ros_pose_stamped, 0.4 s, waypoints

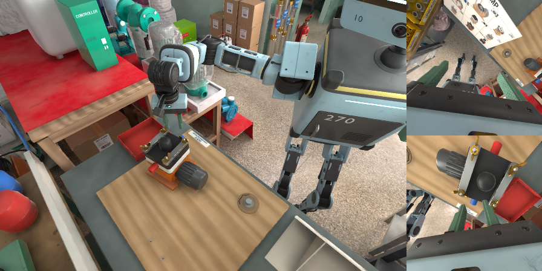R 300 -620 239, 0 0 -100, 28 -96 0, 36. L 432 -20 479, 0 0 -100, 0 -100 0, 110. Base. Camera 782 -348 772, -64 -22 -74, -28 96 -3
right_pose: {position: {x: 0.3004, y: -0.6197, z: 0.2388}, orientation: {x: -0.990, y: -0.143, z: -0.002, w: 0.002}}
right_gripper: {position: 0.0362}
left_pose: {position: {x: 0.4316, y: -0.0202, z: 0.4791}, orientation: {x: 1.000, y: 0.001, z: 0.000, w: 0.001}}
left_gripper: {position: 0.1100}
base: {forward: 0.0000, left: 0.0000, turn_left: 0.000}

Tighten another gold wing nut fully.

right_pose: {position: {x: 0.3097, y: -0.5877, z: 0.2288}, orientation: {x: -0.889, y: -0.458, z: -0.001, w: 0.002}}
left_pose: {position: {x: 0.4314, y: -0.0205, z: 0.4798}, orientation: {x: 1.000, y: 0.001, z: 0.000, w: 0.000}}
base: {forward: 0.0005, left: -0.0001, turn_left: 0.000}
